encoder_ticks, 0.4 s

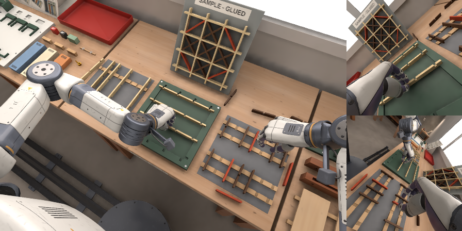R joints 82 58 -74 79 119 -85 -69, 554 -308 138, -1 0 -100, -1 100 0, 7, tips 15 31 124, 16 62 125, 6 44 74, -10 40 66, -21 39 59. L joints 76 25 -92 118 33 -90 91, 500 16 36, 8 1 -100, -100 3 -8, 0, tips 15 -40 124, 23 -55 126, 6 -55 126, -10 -40 61, -20 -38 55. Torso joints 654. Camera 262 -197 740, 36 27 -89, 52 -85 -5
2983,2708,1201,2947,3402,1082,1260,7,15,31,124,16,62,125,6,44,74,-10,40,66,-21,39,59,2908,2338,1003,3386,2428,1022,3084,0,15,-40,124,23,-55,126,6,-55,126,-10,-40,61,-20,-38,55,654

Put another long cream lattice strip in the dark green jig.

2983,2708,1201,2947,3402,1082,1260,7,15,32,125,15,62,125,6,44,74,-10,40,66,-21,39,60,2904,2338,1001,3385,2423,1024,3085,0,17,-61,116,22,-45,122,5,-44,120,-10,-40,61,-20,-38,55,654
